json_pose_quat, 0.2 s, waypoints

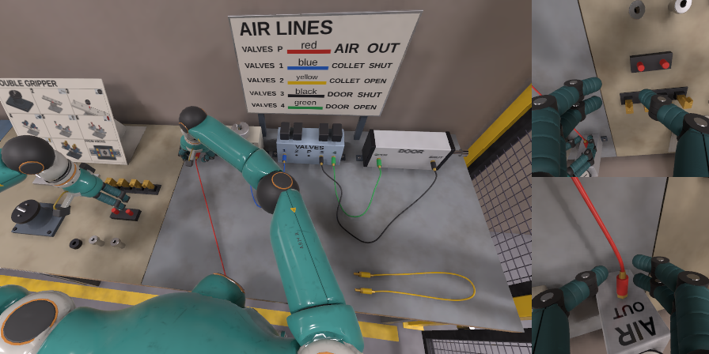R 578 184 53, 15 31 -94, -7 95 30, 26, tips 0 -22 145, 12 21 147, -12 22 147. L 348 321 164, 10 -1 -99, 16 99 1, 40, tips 0 29 145, 12 -28 147, -12 -28 146. Base. Camera 106 -171 732, 51 14 -85, 13 -99 -8
{"right": {"position": [0.578, 0.184, 0.053], "rotation": [0.080, -0.021, 0.984, 0.155], "gripper": 0.026, "thumb": [0.000, -0.022, 0.145], "index": [0.012, 0.021, 0.147], "middle": [-0.012, 0.022, 0.147]}, "left": {"position": [0.348, 0.321, 0.164], "rotation": [0.051, 0.082, 0.995, -0.001], "gripper": 0.040, "thumb": [0.000, 0.029, 0.145], "index": [0.012, -0.028, 0.147], "middle": [-0.012, -0.028, 0.146]}, "base": [0.000, 0.000, 0.000]}

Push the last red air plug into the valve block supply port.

{"right": {"position": [0.563, 0.183, 0.049], "rotation": [0.068, -0.056, 0.986, 0.142], "thumb": [0.000, -0.023, 0.145], "index": [0.012, 0.021, 0.146]}, "left": {"rotation": [0.051, 0.082, 0.995, -0.002]}}
